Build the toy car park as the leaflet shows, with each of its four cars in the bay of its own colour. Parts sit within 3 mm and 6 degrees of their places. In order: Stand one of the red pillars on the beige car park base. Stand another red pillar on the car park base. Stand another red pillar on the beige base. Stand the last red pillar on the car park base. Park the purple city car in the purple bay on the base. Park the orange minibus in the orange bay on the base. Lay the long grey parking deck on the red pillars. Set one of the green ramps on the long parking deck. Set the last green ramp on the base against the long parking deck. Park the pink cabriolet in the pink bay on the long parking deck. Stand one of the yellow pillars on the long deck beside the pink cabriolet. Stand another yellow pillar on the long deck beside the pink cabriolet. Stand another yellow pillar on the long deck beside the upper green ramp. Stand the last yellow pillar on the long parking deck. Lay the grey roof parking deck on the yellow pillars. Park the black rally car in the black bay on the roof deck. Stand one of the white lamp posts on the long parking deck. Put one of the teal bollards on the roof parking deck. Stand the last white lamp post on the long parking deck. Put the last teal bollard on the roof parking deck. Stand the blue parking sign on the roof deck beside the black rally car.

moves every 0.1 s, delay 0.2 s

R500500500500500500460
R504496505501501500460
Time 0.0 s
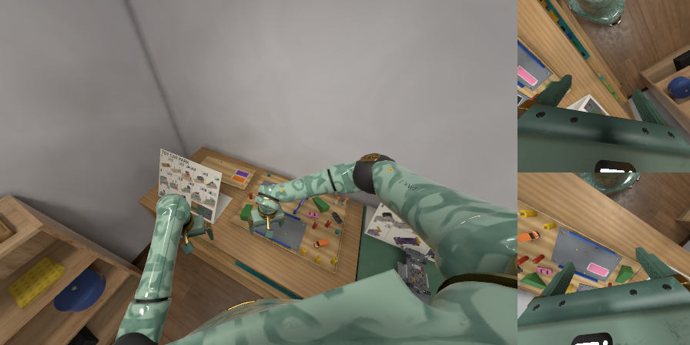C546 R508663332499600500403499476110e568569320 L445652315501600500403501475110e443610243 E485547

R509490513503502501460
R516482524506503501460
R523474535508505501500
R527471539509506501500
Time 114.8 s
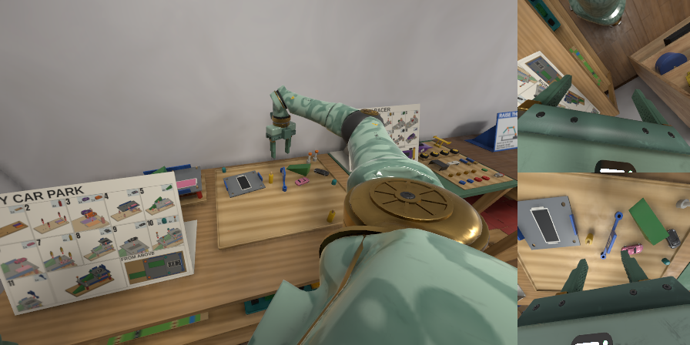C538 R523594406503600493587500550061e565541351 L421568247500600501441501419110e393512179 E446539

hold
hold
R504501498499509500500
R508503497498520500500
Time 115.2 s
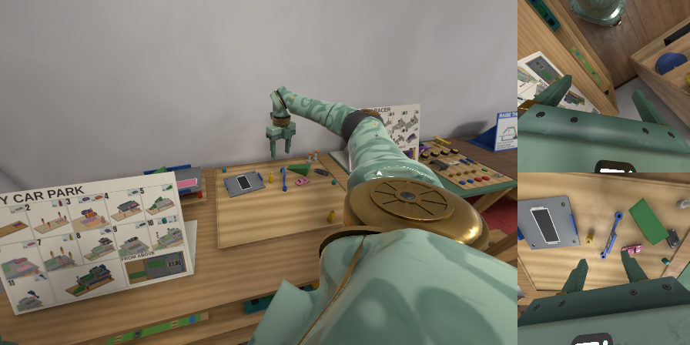C538 R523594406504600493587500550061e565541351 L421568247500600501441501419110e393512179 E446539

R511505497498529500500
R513506496497535499500
R513505496496539499500
R513505497496539500500
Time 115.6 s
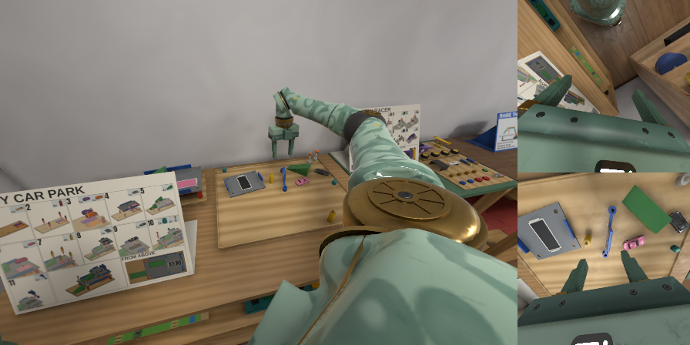C538 R526596405501599490597501525061e566542351 L421568247500600501441501419110e393512179 E446539

R514507499497539501500
R515507500497539501500
R516507502497539502500
R517507505498539503500
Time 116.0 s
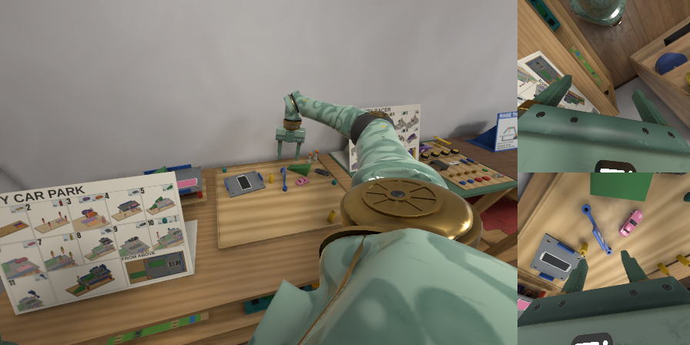C538 R532599404494599485594501467061e571542349 L421568247500600501441501419110e393512179 E446539

R518508509498539503500
R518507512498539503500
R517507515499539503500
R516507516499539503500
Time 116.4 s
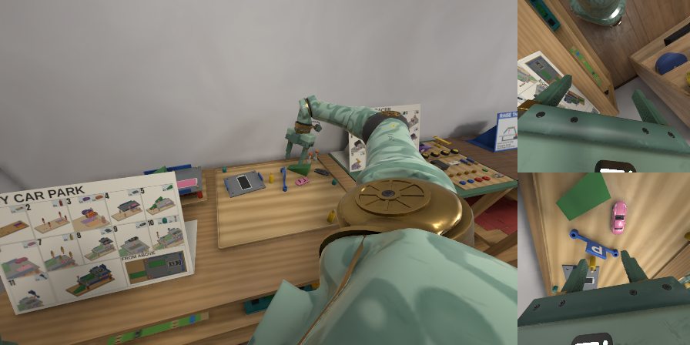C538 R539602406482597487560501420061e576541346 L421568247500600501441501419110e393512179 E446539

R516506517500539504500
R515506517501539504500
R515506518502539504500
R514505518502537504500
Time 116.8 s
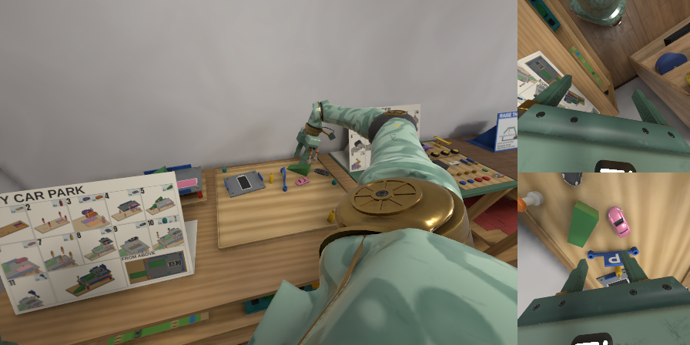C538 R546605414472596499505500400061e579540345 L421568247500600501441501419110e393512179 E446539

R512504515501530503500
R509503511501521502500
R505501506501511501500
R502500502
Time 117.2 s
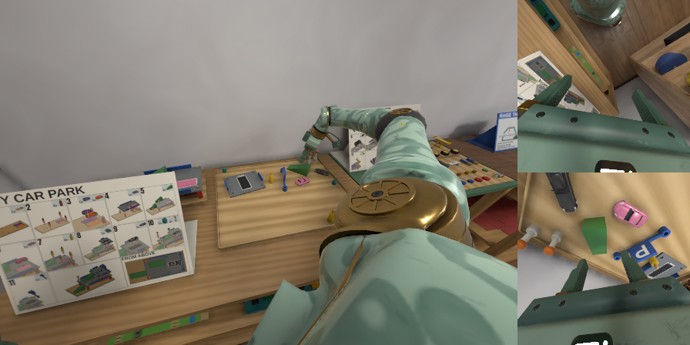C538 R552608421471594516453500412061e581538343 L421568247500600501441501419110e393512179 E446539

hold
R500500499500500500500
hold
hold
hold
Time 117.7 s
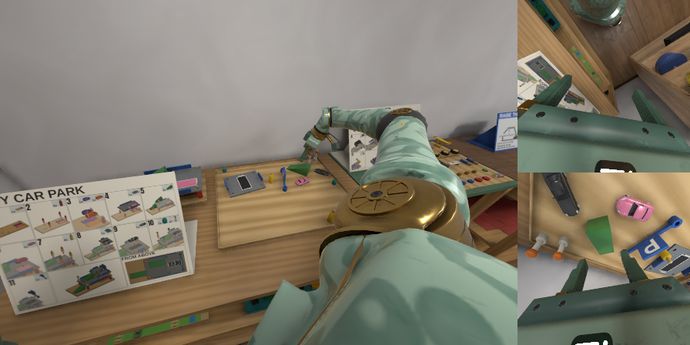C538 R553609423471594519444500417061e581538343 L421568247500600501441501419110e393512179 E446539

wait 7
R500500499
Re500503500
R501500500e500503500
R500500500e499503500
Re500502500
hold
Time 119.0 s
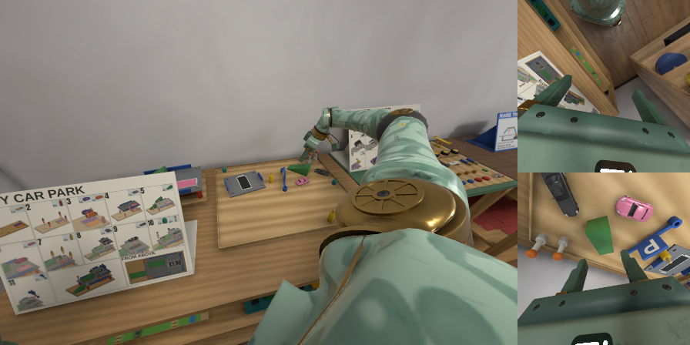C538 R553608423471594519445500417061e582538343 L421568247500600501441501419110e393512179 E446539

Re499500500
Re499500501
Re499502500
Re500502500
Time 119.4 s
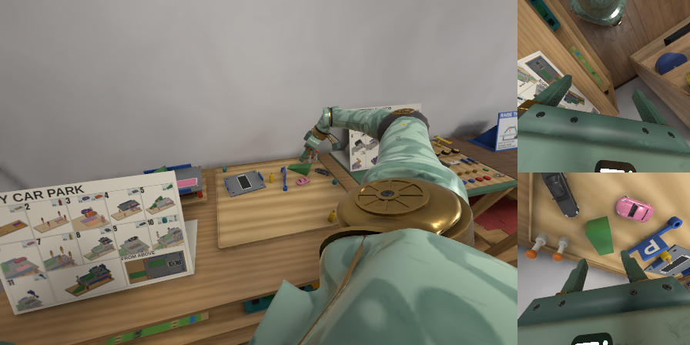C538 R553608422471594519445500417061e582538343 L421568247500600501441501419110e393512179 E446539

hold
hold
R500509500500500501500
R500520500500501502500
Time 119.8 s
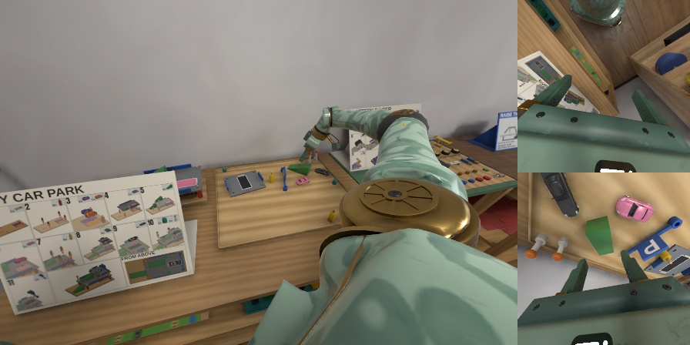C538 R553608422471594519445500417061e582539343 L421568247500600501441501419110e393512179 E446539

R500527500
R501530500
R501524499
R500515499
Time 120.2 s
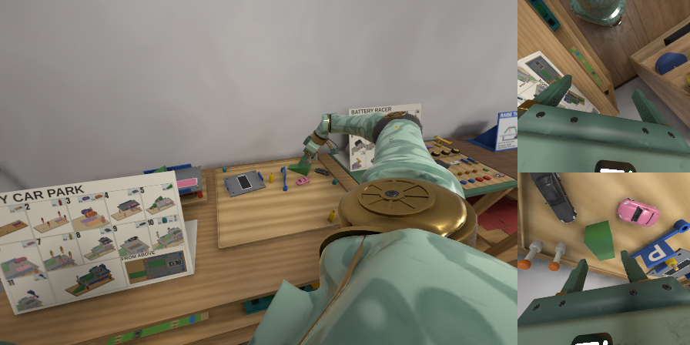C538 R553616423470593519444499417061e580541344 L421568247500600501441501419110e393512179 E446539

R500509500
R500508500
R500505500
R500502500
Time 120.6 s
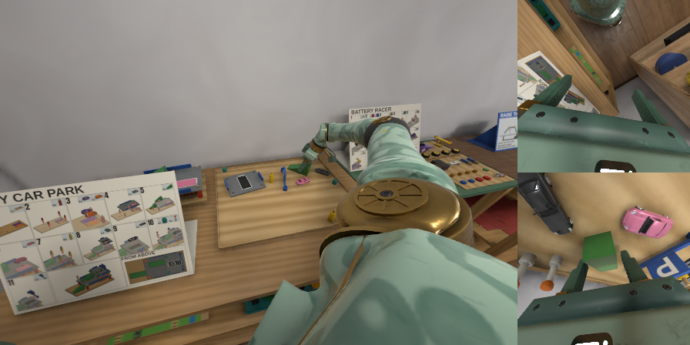C538 R553624423470593519444499417061e577544346 L421567247500600501441501419110e393512179 E446539

R500501499
hold
hold
R500499500500500500460
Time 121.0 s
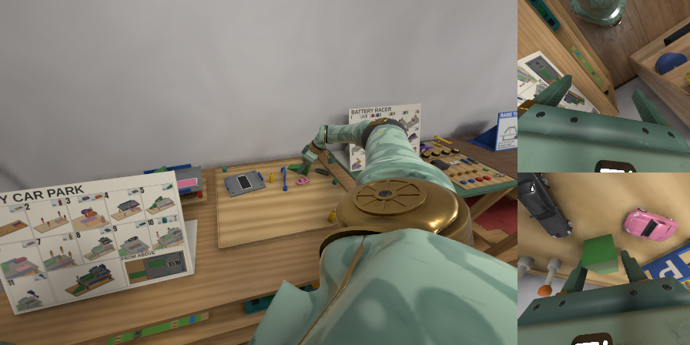C538 R553625423470593519444499417061e576544346 L421568247500600501441501419110e393512179 E446539

R500499500500500500460
R500499500500500500460
R500500499500500500490
R500500499500500500490
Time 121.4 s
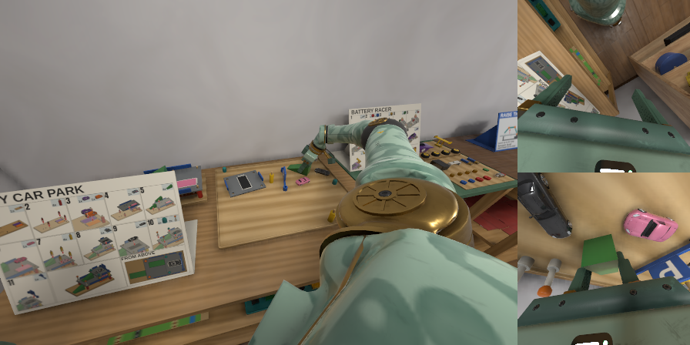C538 R553626423470593519444499417044e576545346 L421568247500600501441501419110e393512179 E446539

R500500499500500500490
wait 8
Re497497503
hold
hold
hold
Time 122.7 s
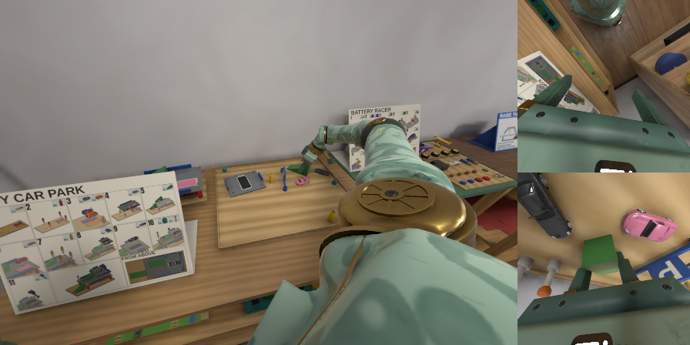C538 R553626423470593519444499417044e576545346 L421568247500600501441501419110e393512179 E446539

hold
hold
R501491500
R500480500499499500500
R493466498
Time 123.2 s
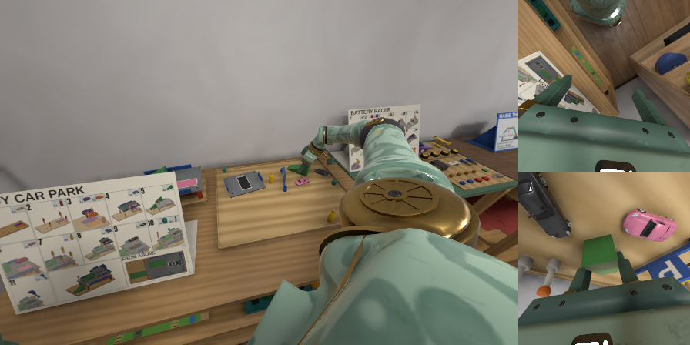C538 R553626423470593519444499417044e575544346 L421568247500600501441501419110e393512179 E446539

R485458497500498500500
R475455496501496500500
R468457495500495500500
R467460495500495500500
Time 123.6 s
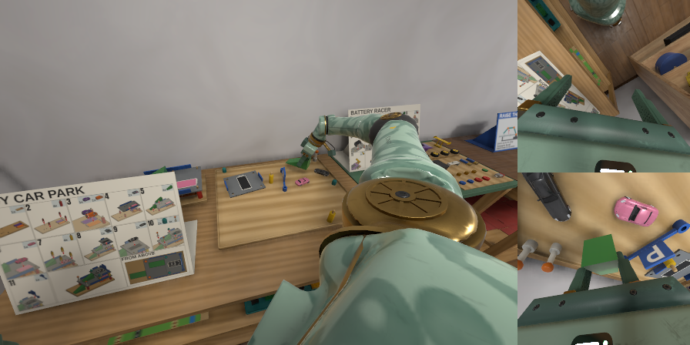C538 R550614422470594518445499416044e580540344 L421568247500600501441501419110e392512179 E446539

R470464495500495501500
R477472496500496501500
R484481497500498500500
R492490498
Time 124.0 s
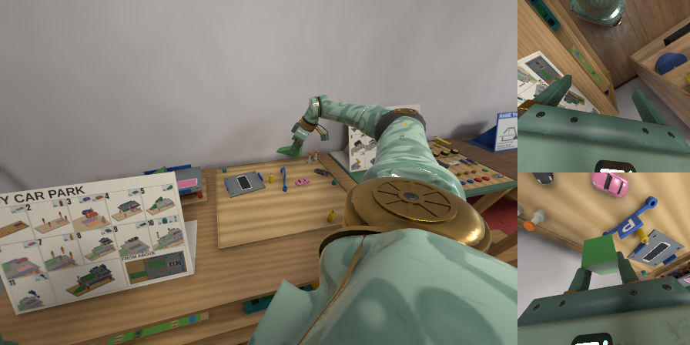C538 R537596420469594517452499412044e581538343 L421568247500600501441501419110e393512179 E446539

hold
R500499500
hold
hold
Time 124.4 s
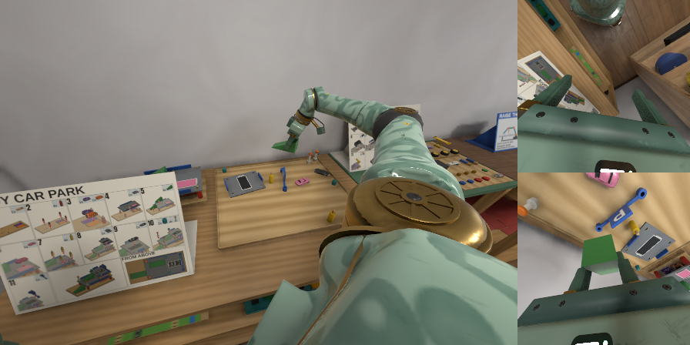C538 R532591419469594516453499412044e580538344 L421568247500600501441501419110e392512179 E446539

B502502506
B507505517
B512509530
B516512541
B520515550
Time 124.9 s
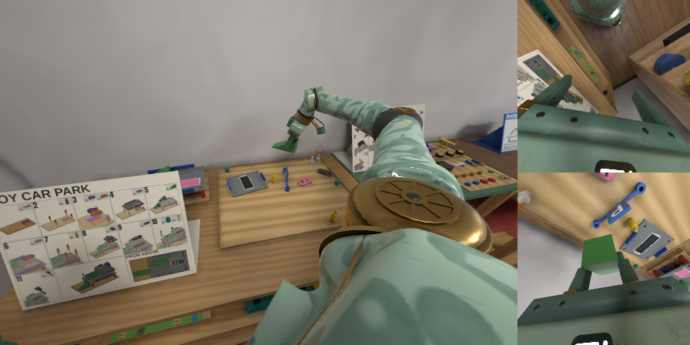C538 R532591419468593516453499412044e579538344 L421568247500600501441500419110e392512179 E446539

B523517556
B524519560
B524519561
B523518559
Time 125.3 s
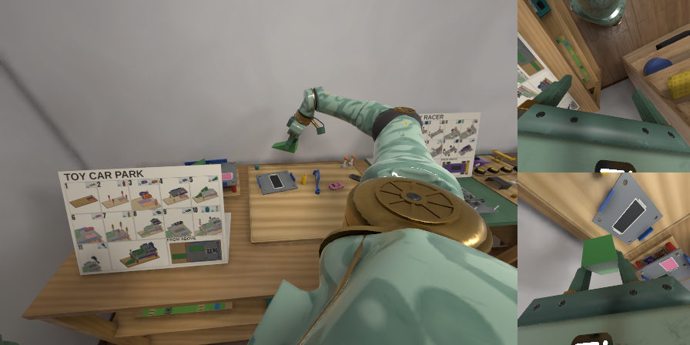C538 R532591419468594516453499412044e575538345 L421568247500600501441501419110e392512176 E446539

B521517554
B519515547
B515511538
B511508527
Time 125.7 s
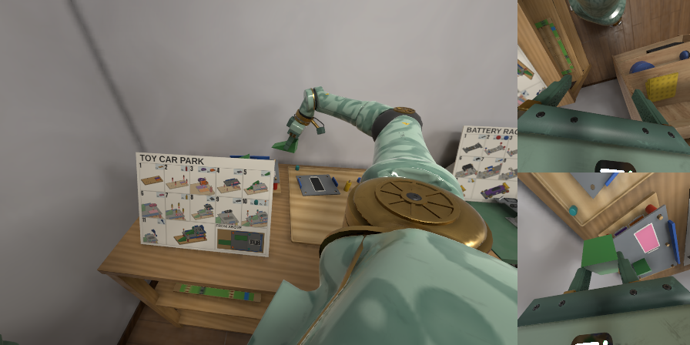C538 R532591419469594516453499412044e580538344 L421568247500600501441501419110e393512179 E446539

B506504514
hold
hold
hold
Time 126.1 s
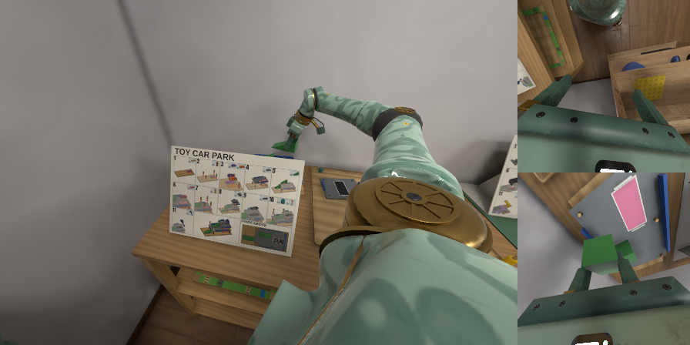C538 R532591419469594516453499412044e580538344 L421569247501600501441501419110e393512179 E446539

hold
hold
hold
R500499498
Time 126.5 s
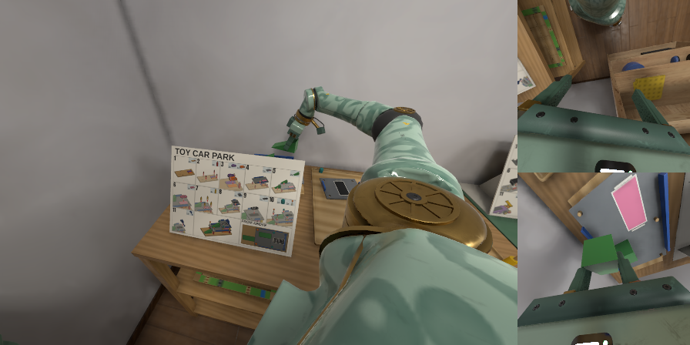C538 R532591419469594516453499412044e580538344 L421568247500600501441501419110e393512179 E446539

R495499491500497500500
R490498483500493500500
R485497475500489500500
R483497470500487500500
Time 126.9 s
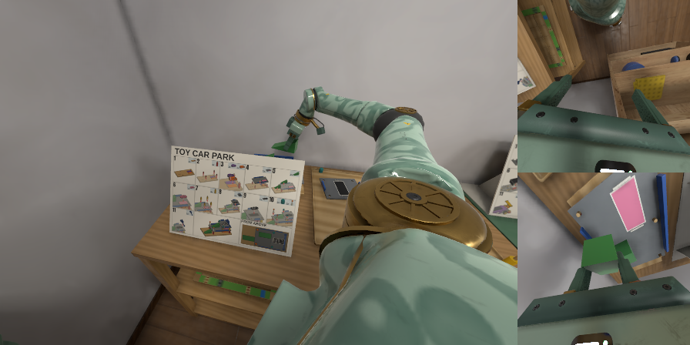C538 R531591418468594515455499411044e580538344 L421568247500600501441501419110e392512179 E446539

R485497474500488500500
R489498481499492500500
R494499490499496500500
R498499496
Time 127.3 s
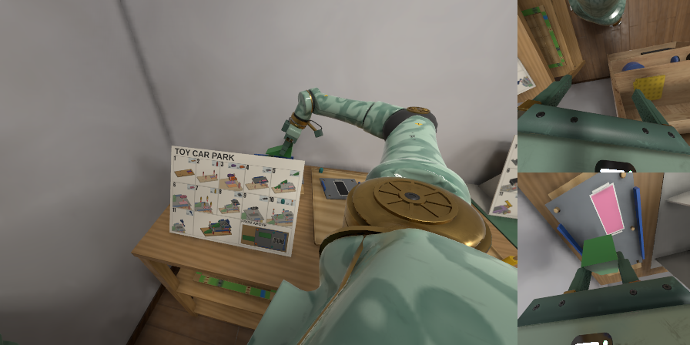C538 R525590407467594511471501404044e584537341 L421568247500600501441501419110e392512179 E446539

R500499499
hold
hold
B497498492
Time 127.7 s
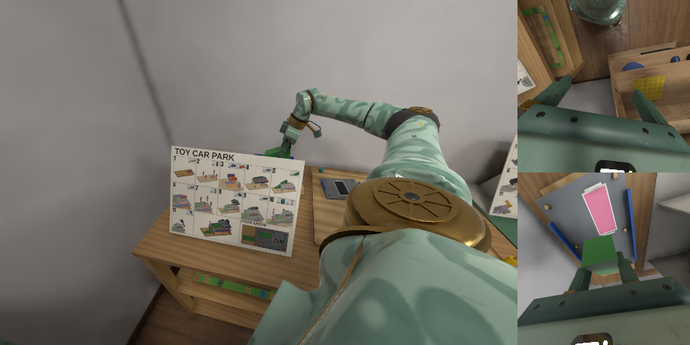C538 R523590404466594509474500403044e585537341 L421568247500600501441501419110e392512179 E446539

B491494477
B484490461
B478487448
B474485439
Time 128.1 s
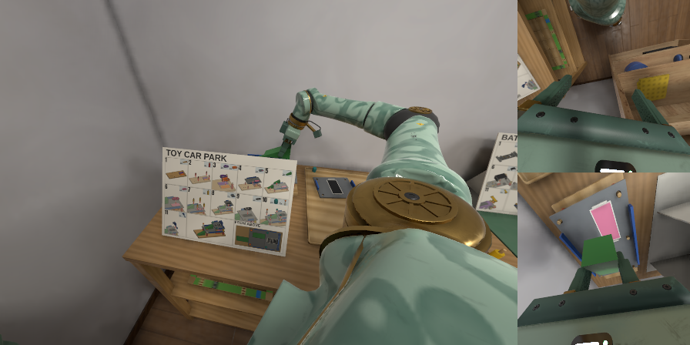C538 R524590404467594509474500403044e583537342 L421569247501600501441501419110e393512178 E446539

B472484433
B471483431
B471484433
B474485440
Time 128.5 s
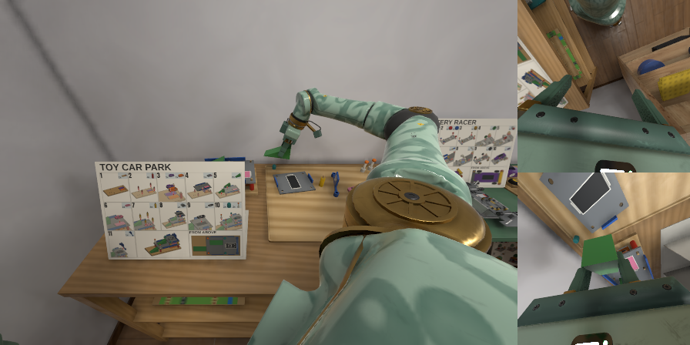C538 R523590404466594509474500403044e580537342 L421568247500600501441501419110e392512176 E446539

B479487450
B485491464
B492495480
hold
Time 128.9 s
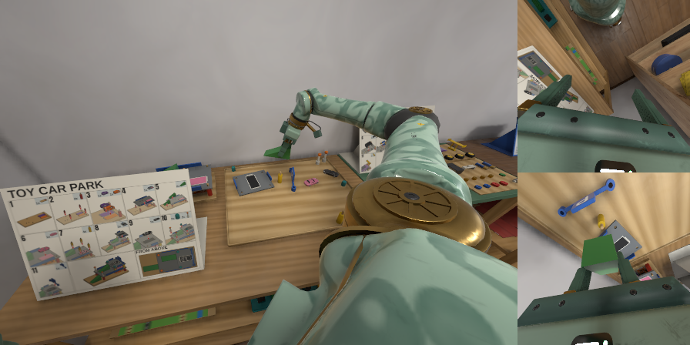C538 R523590404466594509474500403044e582537342 L421568247500600500442500419110e392512178 E446539

hold
hold
hold
hold
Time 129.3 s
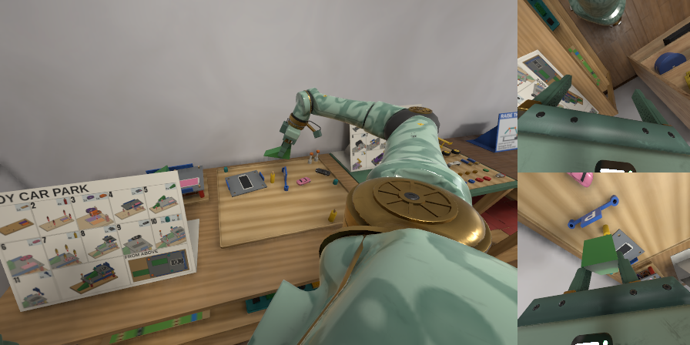C538 R523590404466594509474500403044e585537341 L421569247500600501441501419110e393512179 E446539

hold
hold
R494505491500496500500
R488512481500491500500
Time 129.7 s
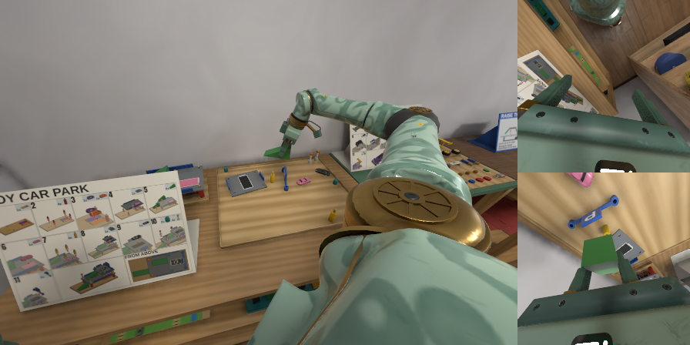C538 R523590404466594509474500403044e585537341 L421568247500600501441501419110e393512179 E446539

R481519469500485500500
R475524461500481500500
R473528456500481500500
R472529454499482500500
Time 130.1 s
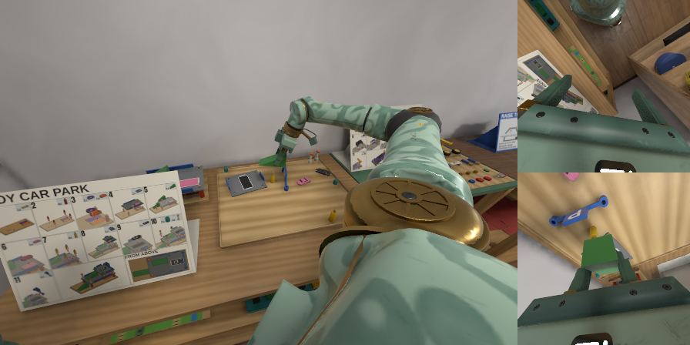C538 R517597395466594504490500400044e585537340 L421568247500600501441501419110e392512179 E446539

R473529454499481500500
R474530454499480500500
R475529455500480501500
R477527459500481501500
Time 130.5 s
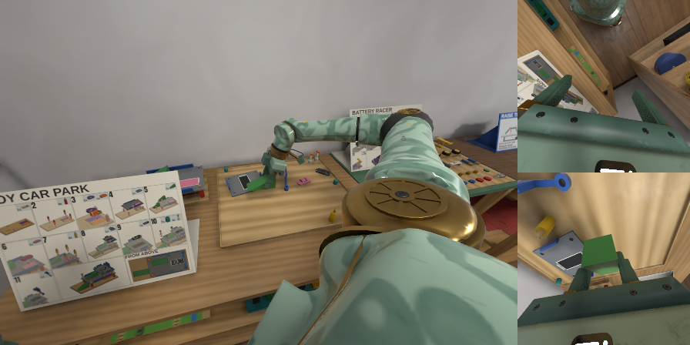C538 R505610375467594494519500402044e583538342 L421568247500600501441501419110e392512179 E446539

R484523471500487500500
R492518483
R497510493500499500500
hold
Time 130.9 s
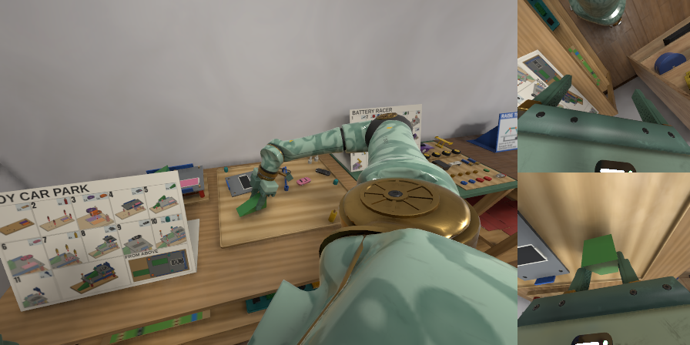C538 R496621360469594486540500408044e577542345 L421568247500600501441501419110e393512179 E446539

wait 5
R501499500
hold
hold
R500499500
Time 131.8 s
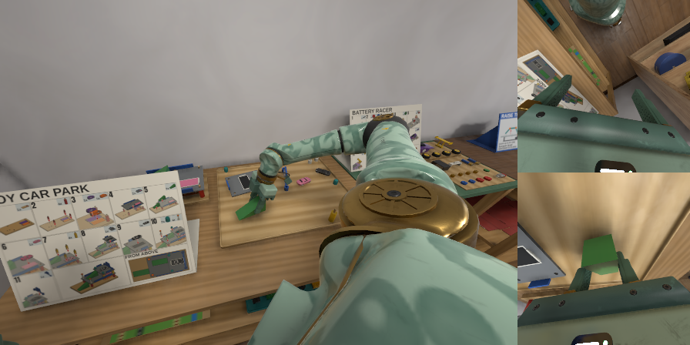C538 R496623359469594486541500409044e576542346 L421568247500600501441501419110e393512179 E446539

hold
R500502500499500501500
R500504500
R501505500
R501504500
R500504499500500501500
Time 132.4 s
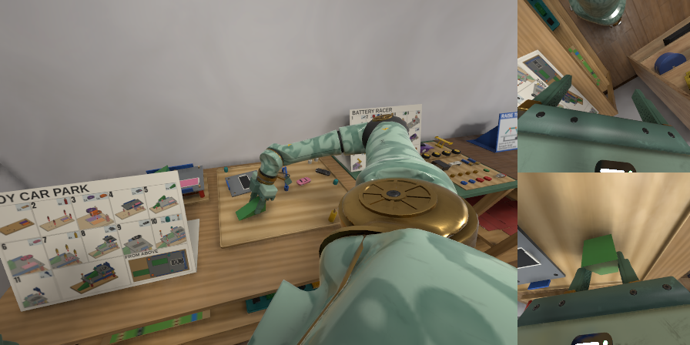C538 R496624360468594485541500409044e576543346 L421568247500600501441501419110e392512179 E446539

R500504499
R500503499
R500503500
R501499500
